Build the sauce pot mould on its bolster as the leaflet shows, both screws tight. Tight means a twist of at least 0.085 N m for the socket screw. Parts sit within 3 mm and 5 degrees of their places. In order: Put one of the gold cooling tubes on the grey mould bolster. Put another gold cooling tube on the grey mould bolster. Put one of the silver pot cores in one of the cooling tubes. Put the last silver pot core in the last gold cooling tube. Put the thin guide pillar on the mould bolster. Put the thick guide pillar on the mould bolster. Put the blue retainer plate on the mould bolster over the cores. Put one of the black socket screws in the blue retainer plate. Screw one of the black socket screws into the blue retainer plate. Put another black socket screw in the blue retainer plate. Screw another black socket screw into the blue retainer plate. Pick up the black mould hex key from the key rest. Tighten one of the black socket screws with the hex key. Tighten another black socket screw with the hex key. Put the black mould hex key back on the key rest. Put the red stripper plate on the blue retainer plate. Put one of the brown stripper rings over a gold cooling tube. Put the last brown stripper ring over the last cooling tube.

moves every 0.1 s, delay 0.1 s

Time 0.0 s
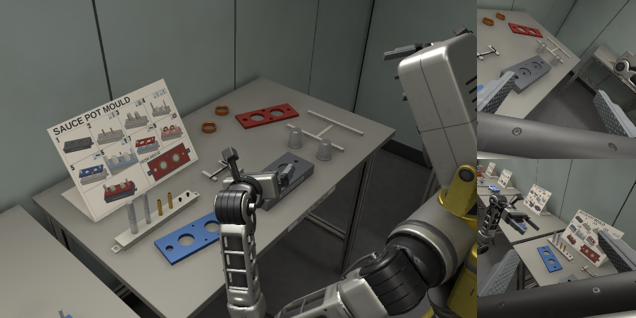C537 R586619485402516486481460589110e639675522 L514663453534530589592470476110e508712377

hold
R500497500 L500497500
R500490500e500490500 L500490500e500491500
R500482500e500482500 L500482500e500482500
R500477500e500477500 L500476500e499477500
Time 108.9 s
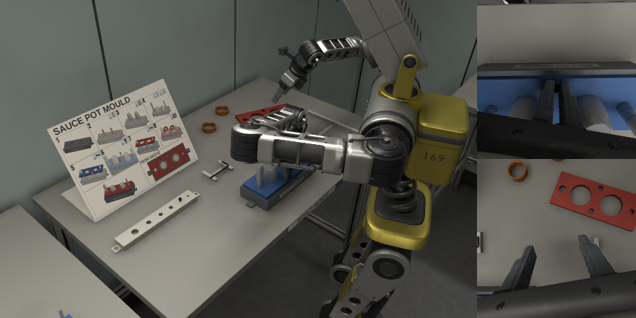C537 R533695598460588525554500584060e616657620 L537725525500600500412500453009e504651463

L499499500500536501500
hold
L501500500500502500500
hold
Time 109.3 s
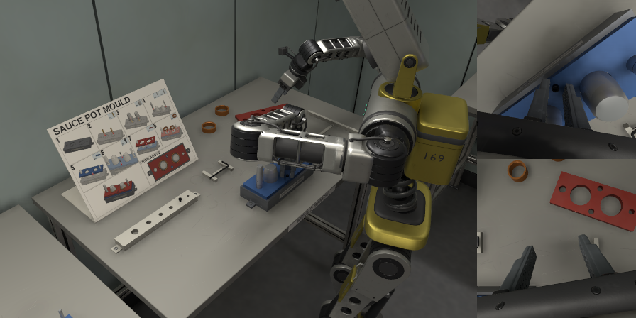C537 R533695598460588525554500584060e616657620 L536725525500600500400500505020e504650464

hold
hold
L500489500500497500500
L499476500500492500500
L496465499500481500500
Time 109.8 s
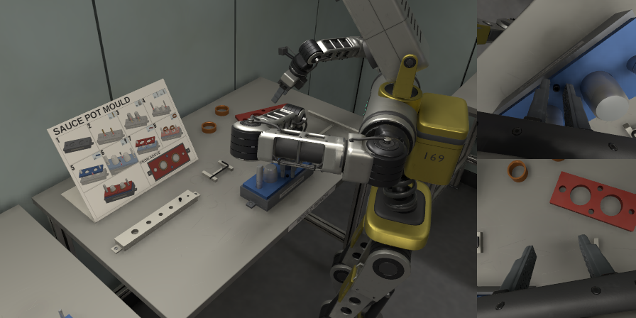C537 R533695598460588525554500584060e616657620 L536724525500600500400500504020e504649463

L492459498500471500500
L487462497500465500500
L484470496500464500500
L480478495500464499500e499485485
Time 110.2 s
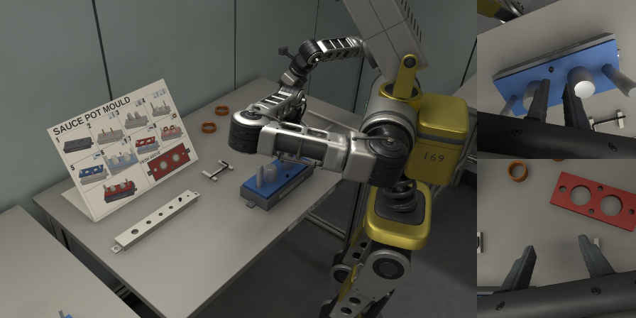C537 R533695598460588525554500584060e616657620 L533707524500600500406500466020e503640459

L477484494499464499500
L473489493499464500500
L471493493500464500500
L469498493500464500500
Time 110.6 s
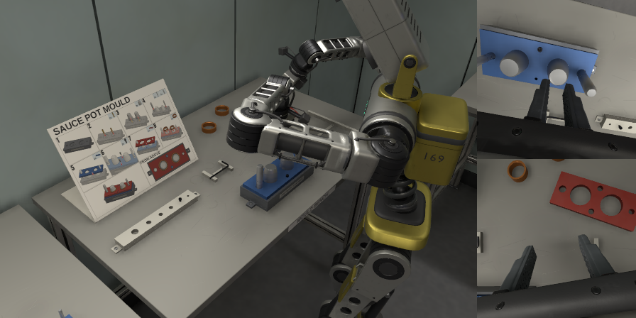C537 R533695598460588525554500584060e616657620 L523700521500600500437500422020e502635453

L468501492500464500500
L468504492500464500500
L469506492500464500500
L469507492500464500500e500499492
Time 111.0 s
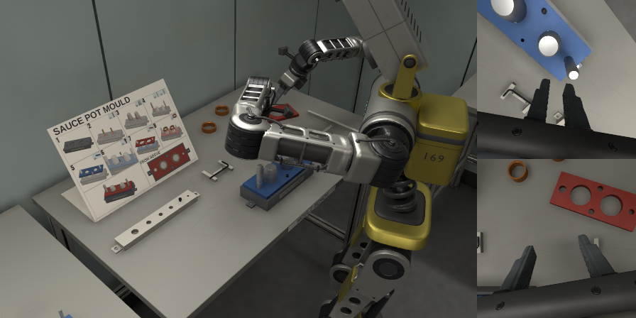C537 R533695598460588525554500584060e616657620 L510700518501600500487500401020e502636447

L467508492500464500500
L467509492499464501500
L467512492499464500500
L466514492500464500500
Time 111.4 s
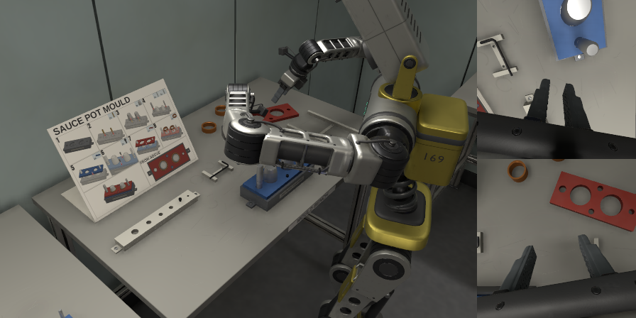C537 R533695598460588525554500584060e616657620 L496703515501600500540500408020e501637444

L465515491500464501500
L464518490500464501500
L462520491500464500500
L461522491500464500500
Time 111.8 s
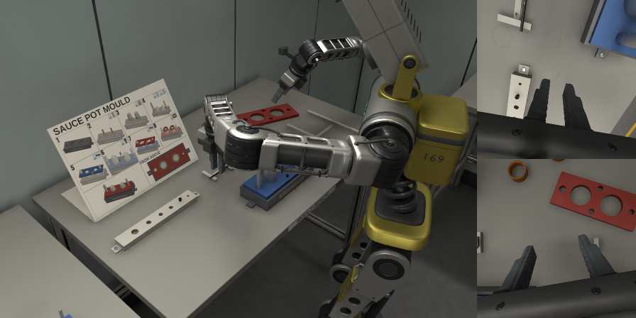C537 R533695598460588525554500584060e616657620 L481710511500600500582500442020e501641443

L460523490500464501500
L459525490500466501500
L461525491500469501500
L469519493500477501500
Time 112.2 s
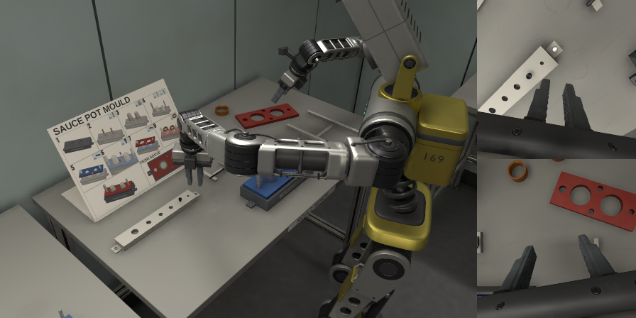C537 R533695598460588525554500584060e616657620 L463720506501600500600499493020e501648447

L479513495500486501500
L490506498500493500500
hold
hold
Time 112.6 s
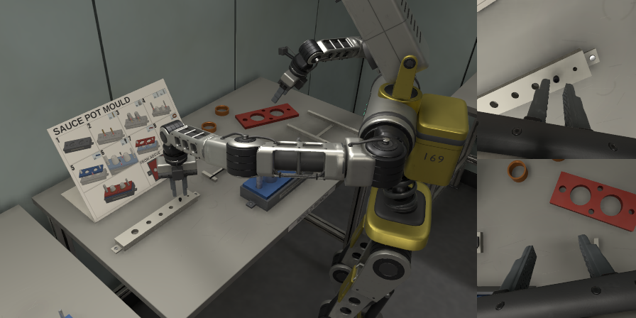C537 R533695598460588525554500584060e616657620 L454726504501600500598499518020e501654453

L500500500
L499501500
L499506501500501501500
L500512502
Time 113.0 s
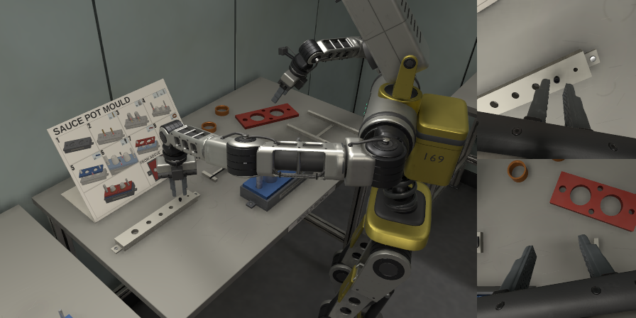C537 R533695598460588525554500584060e616657620 L453726504501600500598499518020e501654454

L500514501500501501500
L499512500
hold
L500502500
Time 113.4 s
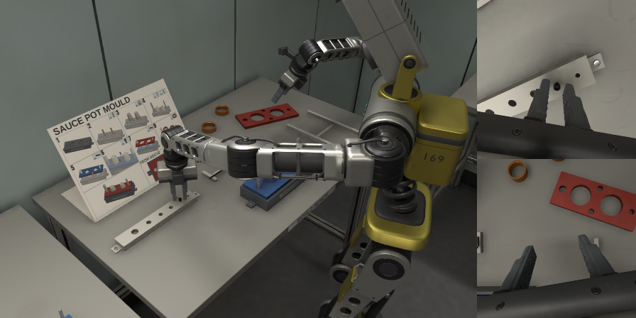C537 R533695598460588525554500584060e616657620 L453732504499600500599501517020e502657455

hold
L500500500500500500480
hold
hold
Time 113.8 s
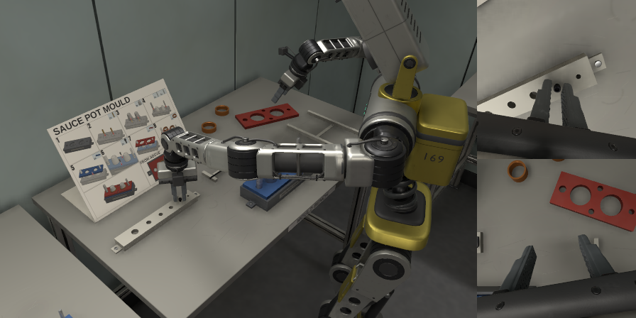C537 R533695598460588525554500584060e616657620 L453732504499600500599501517009e502657455

hold
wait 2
L500489500500498500500
L502477501500494500500
L507467503501482500500
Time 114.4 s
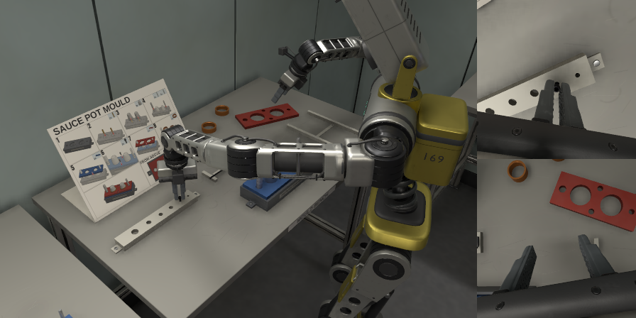C537 R533695598460588525554500584060e616657620 L453729504499600500598501519009e502656454

Re501500500 L515465506501471500500e498473489
L524470510500465500500
L532479514500463499500
L538487517500463499500
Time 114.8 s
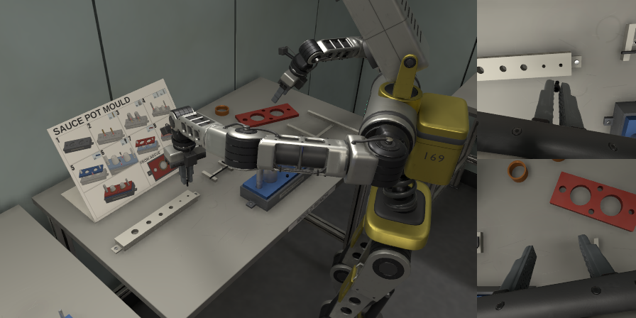C537 R533695598460588525554500584060e616657620 L461716508499600500581501558009e501645449

L543492519500463499500
L546497520500463499500
L546499520500463499500
L545500520500463500500
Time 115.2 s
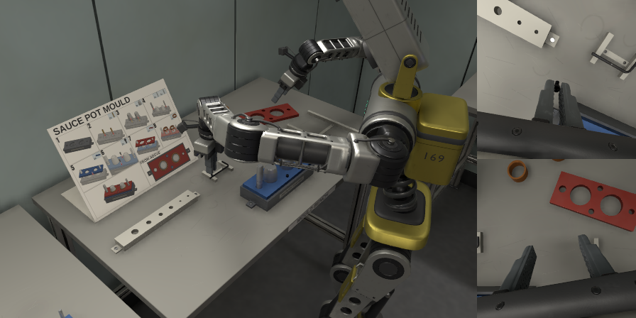C537 R533695598460588525554500584060e616657620 L480713516499600500539500592009e501640449

L545501520500464500500
L546501521501466499500
L547501521501468499500e506490522
L549502522500470500500
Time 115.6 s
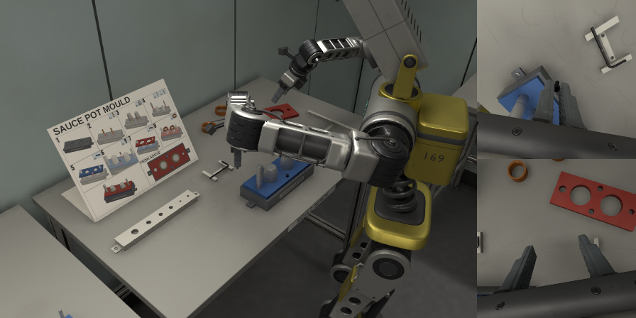C537 R533695598460588525554500584060e616657620 L499713525499600500489499599009e502636455

L550503522500471500500
L545505520500470499500
L538508517500469499500
L523510510501476500500
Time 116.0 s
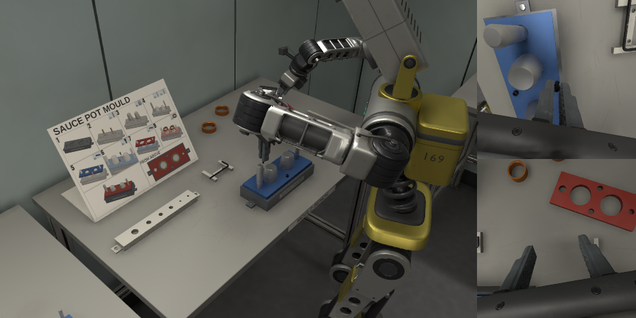C537 R533695598460588525554500584060e616658620 L519715534499600500447500585009e506633467

L509510504501486500500
L502506501500494499500
hold
hold
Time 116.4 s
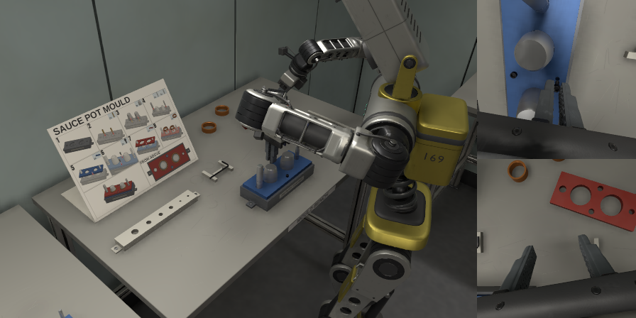C537 R533695598460588525554500584060e616658620 L524718536500600500432500573009e508634472

hold
L499502500
L498505500501500500500
L499506500
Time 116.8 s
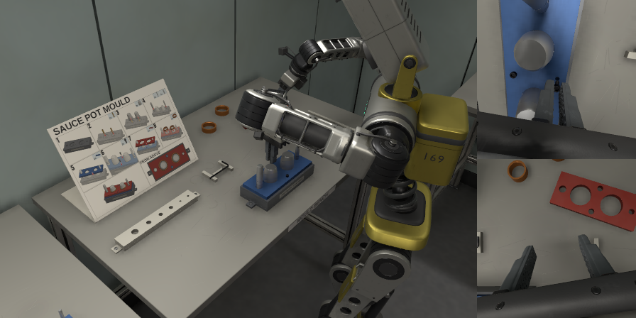C537 R533695598460588525554500584060e616658620 L524719536500600500432500574009e508634472

L500505500
L500504500
L500504500
L500503500
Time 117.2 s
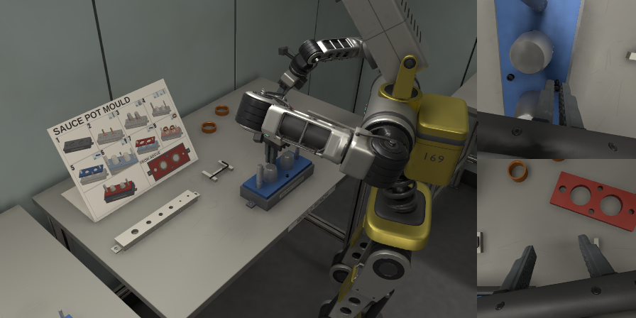C537 R533695598460588525554500584060e616658620 L524721536500600501432499574009e508635472

L500503500
hold
hold
hold
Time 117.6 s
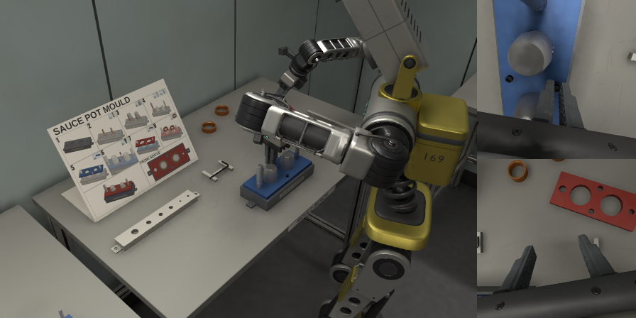C537 R533695598460588525554500584060e616658620 L524722536500600501432499574009e508636472

L500503500
L500506500
L500507500
L500505500500504500500
L500503500500524500500
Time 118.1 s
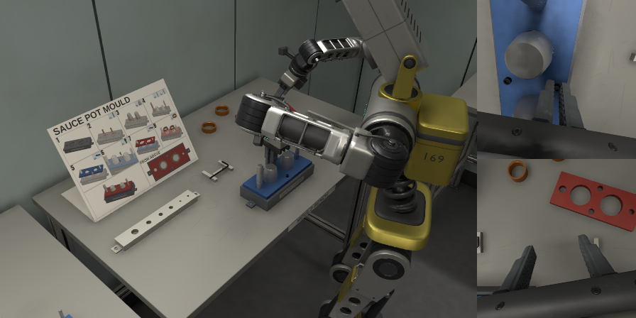C537 R533695598460588525554500584060e616658620 L524724536500600501432499574009e508637472

L500502499500547500500
L500502499499558500500
L500502499499560501500
L500501499500560501500
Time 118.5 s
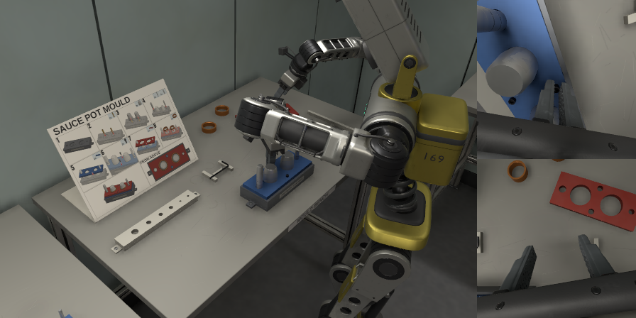C537 R533695598460588525554500584060e616658620 L523724536500600501483499599009e507640472

L500501499500560500500
L499501498499560500500
L499501498499560501500e500502501
L499501498499560501500
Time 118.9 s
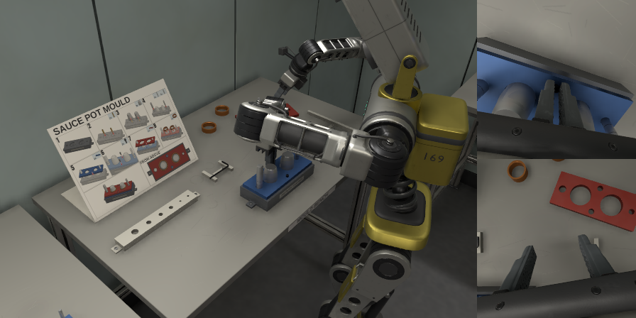C537 R533695598460588525554500584060e616658620 L523724536500600501566499575009e507642471

L499501498499560501500
L498501498499560500500
L498501498499560500500
L498501499499560501500
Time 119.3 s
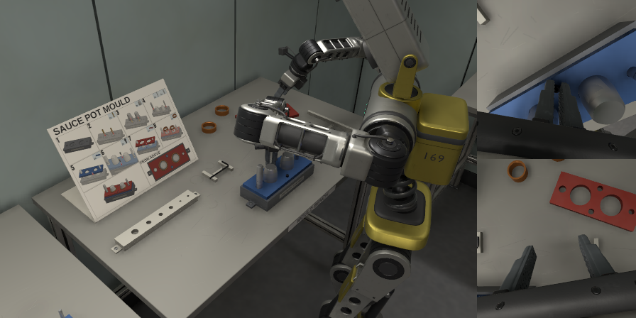C537 R533695598460588525554500584060e616658620 L524724536500600501600500496009e506643471

L498501499500560501500
L498501499500560501500e500500500
L498501499500560501500
L498501500500560501500
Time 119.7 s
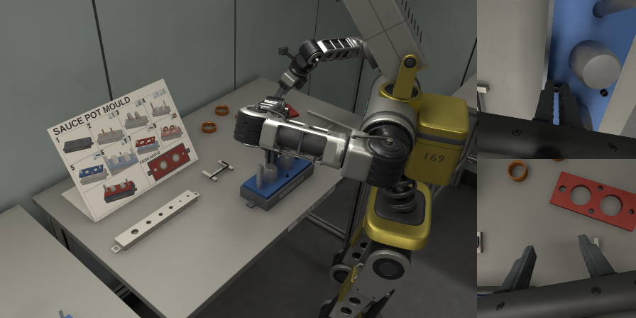C537 R533695598460588525554500584060e616658620 L524724536500600501559500419009e506644471

L498501500500560501500
L498501500500560501500
L498501500500560501500
L498501500500560501500
